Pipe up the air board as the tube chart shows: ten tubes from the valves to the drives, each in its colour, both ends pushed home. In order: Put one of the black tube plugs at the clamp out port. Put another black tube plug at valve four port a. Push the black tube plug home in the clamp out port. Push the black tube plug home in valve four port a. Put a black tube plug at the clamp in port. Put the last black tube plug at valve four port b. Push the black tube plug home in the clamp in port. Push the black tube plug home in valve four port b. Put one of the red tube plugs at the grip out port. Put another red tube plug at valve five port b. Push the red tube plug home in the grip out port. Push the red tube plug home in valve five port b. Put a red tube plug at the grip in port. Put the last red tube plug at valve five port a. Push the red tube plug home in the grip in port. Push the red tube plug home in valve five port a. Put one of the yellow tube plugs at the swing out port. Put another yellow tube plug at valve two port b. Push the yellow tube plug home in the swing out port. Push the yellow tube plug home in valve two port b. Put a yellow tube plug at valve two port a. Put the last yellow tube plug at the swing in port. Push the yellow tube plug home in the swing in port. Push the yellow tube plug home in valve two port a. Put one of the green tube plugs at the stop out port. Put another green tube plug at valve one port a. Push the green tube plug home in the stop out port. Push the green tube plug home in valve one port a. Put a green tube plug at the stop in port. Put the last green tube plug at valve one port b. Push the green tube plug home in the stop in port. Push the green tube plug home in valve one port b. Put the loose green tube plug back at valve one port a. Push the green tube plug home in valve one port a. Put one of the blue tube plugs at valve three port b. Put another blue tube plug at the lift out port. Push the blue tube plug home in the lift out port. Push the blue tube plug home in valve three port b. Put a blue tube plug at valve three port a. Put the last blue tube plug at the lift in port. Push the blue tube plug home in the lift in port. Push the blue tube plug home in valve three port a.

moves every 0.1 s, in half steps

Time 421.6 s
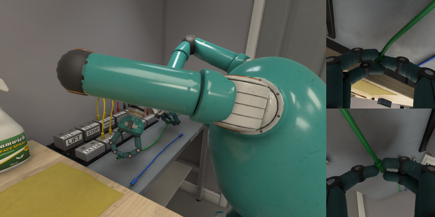C518 R512586465512586549426475562005t500489629i512510631m488511630e533493490 L467589385473586457596525491000t500510630i512489632m488500627e460509345

L500528500500490500500
L500528500500490500500t500490493i500515491m500501499
L500526500500494500500t500489492i500516490m500502498
L500518500500496500500t500488491m500503498
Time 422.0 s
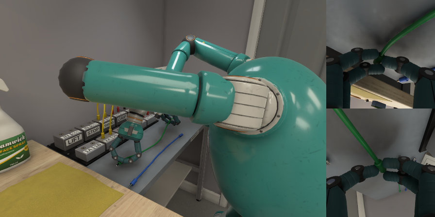C518 R512586465512586549426475562005t500489629i512510631m488511630e533493490 L467594385476586455597525497000t500510630i512489632m488499627e460513347

L500512500t500490493m500501500
Lt500492495i500513492m500499501
Rt500512492i500488493m500493497
hold
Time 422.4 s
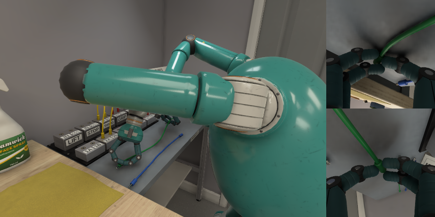C518 R512586465512586549426475562004t500489629i512510631m488511630e533493490 L467596385477586455597525498000t500510630i512489632m488499627e460514347

Lt500490493i500515491m500501499
Lt500492495i500512493
Lt500497498i500504498m500501500
Lt500501500i500499500m500499500
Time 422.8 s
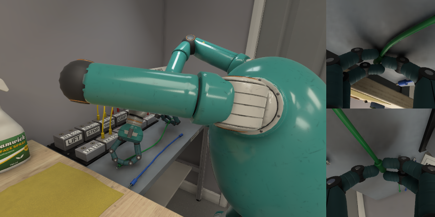C518 R512586465512586549426475562004t500489629i512510631m488511630e533493490 L467596385477586455597525498000t500510630i512489632m488499627e460514347

Lt500502500i500498500m500497500
Lt500504500i500497500m500496500
Lt500505500i500496500m500495501
Lt500507499i500493499m500488502
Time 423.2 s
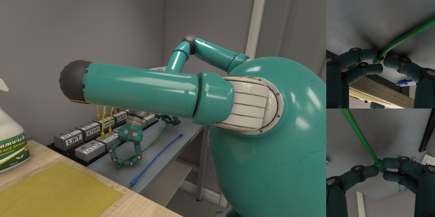C518 R512586465512587549426475562004t500489629i512510631m488511630e533493490 L467596385477586455597525498006t500514631i512486632m488496627e460514347

Lt500505499i500496498m500488502
Lm500490502
hold
Li500501500
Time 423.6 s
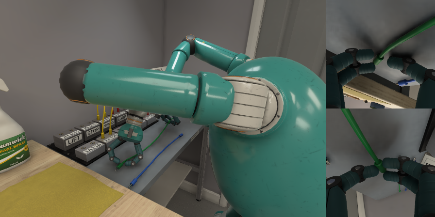C518 R512586465512586549426475562004t500489629i512510631m488511630e533493490 L467596385477586455597525498018t500519629i512482630m488484630e460514347

Lm500499501
Lt500499500
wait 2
L500496500
L500490500
L500482500t500499500i500501500m500501500
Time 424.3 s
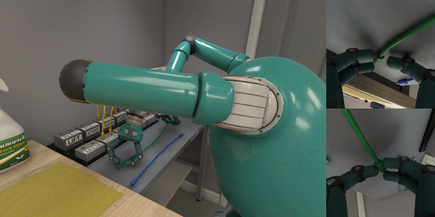C518 R512586465512586549426475562004t500489629i512510631m488511630e533493490 L467595385477586455597525498018t500518629i512483631m488483631e460514347

L500478500
L500476500
L500476500
L500480500
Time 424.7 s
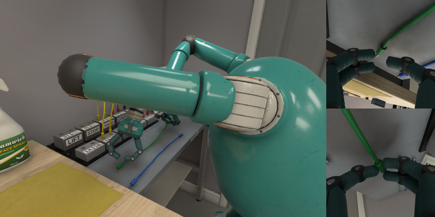C518 R512586465512586549426475562004t500489629i512510631m488511630e533493490 L468590385477586455597525498016t500517629i512484631m488484630e460511346

L500486500
hold
hold
hold
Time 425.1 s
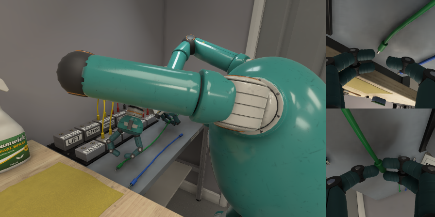C518 R512586465512586549426475562004t500489629i512510631m488511630e533493490 L468588385477586455597525498016t500517629i512484631m488484630e460510345

L499506496
L496514493500498500500
L495524489
L495528489500496500500
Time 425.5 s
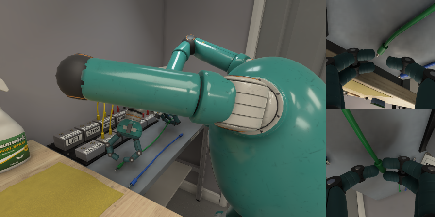C518 R512586465512587549426475562004t500489629i512510631m488511630e533493490 L467591384477586455597525499016t500517629i512484631m488484630e460511344

L497528490
L498524494
L499516498
L500508500
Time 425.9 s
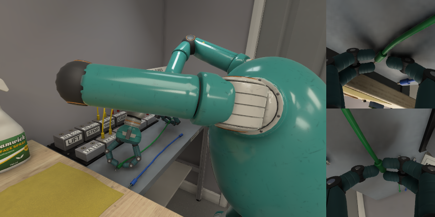C518 R512586465512586549426475562004t500489629i512510631m488511630e533493490 L467596382478586454597525500016t500517629i512484631m488484630e460515344

hold
hold
L501502502
hold
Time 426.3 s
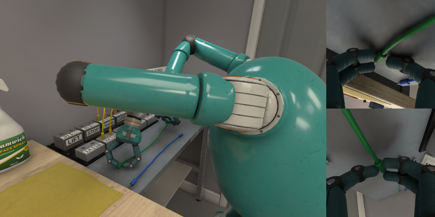C518 R512586465512586549426475562004t500489629i512510631m488511630e533493490 L467596383478586455597525500015t500516629i512484631m488484630e460515344

L501504502
L501506502t500497500i500504500m500504500
Lt500496500i500505500m500505500
L499506502t500496501i500505500m500505500
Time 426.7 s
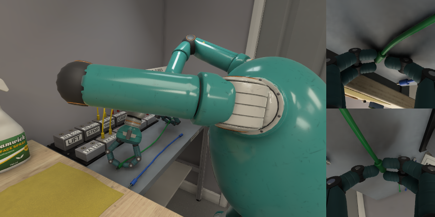C518 R512586465512586549426475562004t500489629i512510631m488511630e533493490 L467596383478586455597524500009t500514629i512487631m488487631e460515344

Lt500497501i500505500m500499500
Lt500497501i500505500m500498500
Lt500499499i500502499m500503499
Lt500493495i500507496m500509496
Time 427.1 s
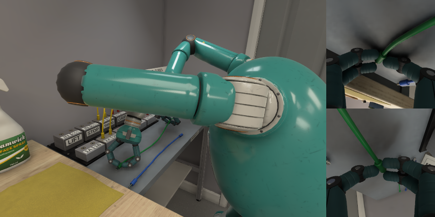C518 R512586465512586549426475562004t500489629i512510631m488511630e533493490 L467596383478586455597525500006t500512629i512489631m488488630e460515344

Lt500487490i500511493m500514493
Lt500486490i500513493
Lt500485490i500514493m500512494
hold
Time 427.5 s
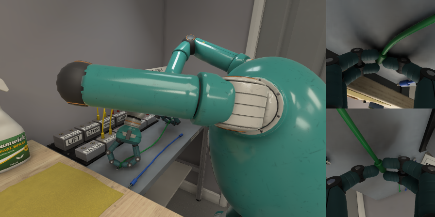C518 R512586465512586549426475562004t500489629i512510631m488511630e533493490 L467596383478586455597525500003t500511629i512490630m488491629e460515344

Lt500485489
Li500514492
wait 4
L502498499
L502490501
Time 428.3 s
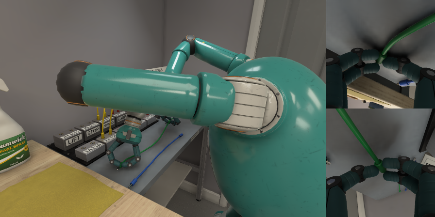C518 R512586465512586549426476562004t500489629i512510631m488511630e533493490 L467596383478586455597525500003t500511629i512490630m488492630e460515344

L501476504t500486490i500513493m500509495
L501464504t500489492i500510495m500507497
L501460504
L501460504e504470499
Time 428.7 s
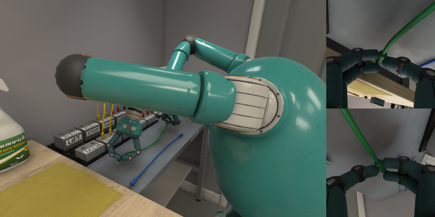C518 R512586465512586549426475562004t500489629i512510631m488511630e533493490 L467589384478586455597525500003t500511629i512490631m488492630e460511344

L501468504
L503478503
L502488501
hold
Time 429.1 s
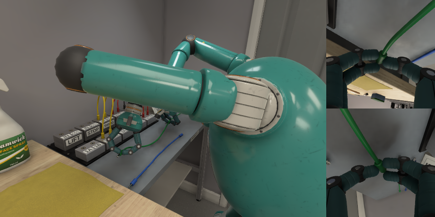C518 R512586465512586549426475562004t500489629i512510631m488511630e533493490 L467584384478586455597525500003t500511629i512490631m488492630e461507344

hold
hold
R501512502500504500500 L500510500
R502526501500508500500 L500520500500502500500
R502536501500510500500 L499534498500506500500
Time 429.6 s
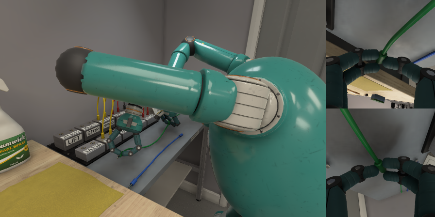C518 R512589465514586548427476564004t500489629i512510631m488511630e532495490 L467586384478586455597525499003t500511629i512490631m488492630e460509344

R501536502500510500500 L499540498500506500500
R501528502 L499538498500504500500
R500516500 L499530498502504499500
R500508500 L500520500
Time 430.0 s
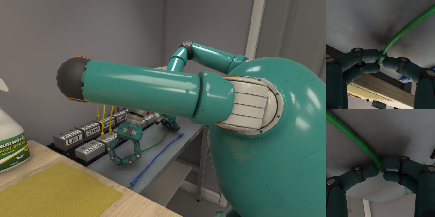C518 R512595465516586548430476567004t500489629i512510631m488511631e530500490 L467594384476586456597525496003t500511629i512490631m488492630e460513345

Rt500509494i500490494m500495498 L500512500500500500500t500491494i500508496m500505498
Rt500503498i500496498m500498499 Lt500497498i500503499m500502499
Rt500499500i500501500m500501500 L500502500t500501500i500499500m500499500
Rt500498500i500502500m500502500 Lt500502500i500498500m500498500
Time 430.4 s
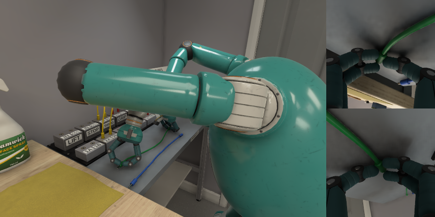C518 R512595465516586548430476567005t500489629i512511631m488511631e530500490 L467596384476586456597525496004t500512629i512489631m488492630e460514345

Rt500496500i500504500m500504500 Lt500504500i500496500m500496500
Rt500495500i500505500m500505500 Lt500505500i500496500m500495500
Ri500504500 Li500496500m500494500
Rm500502500
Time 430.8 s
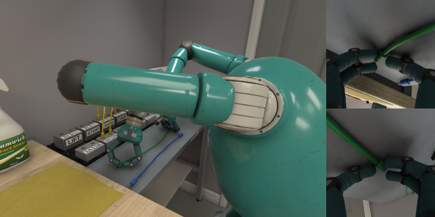C518 R512595465516586548430476567015t500484630i512515631m488516631e530500490 L467596384476586456597525496013t500516629i512485631m488487630e460514345

hold
hold
hold
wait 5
R502500499500496500500 L500502500500504500500
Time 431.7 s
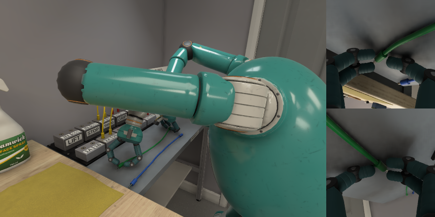C518 R512595465516586548430475567016t500483629i512516631m488516631e530500490 L467596384476586456597525496016t500517629i512484631m488484630e460514345

R504500499500492500500 L502502499500506500500
R504502499500490500500 L502502499500508500500
R502502499500492500500 L502500499500506500500
hold
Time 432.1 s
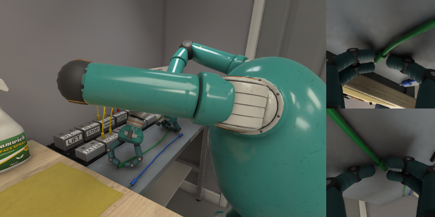C518 R513595465513586549426475563016t500483629i512516631m488516631e530500490 L467596384474586457596525491016t500517629i512484631m488484630e460514345

hold
hold
L501500502
R499502498 L501502504
R499504498t500499501 L501504504
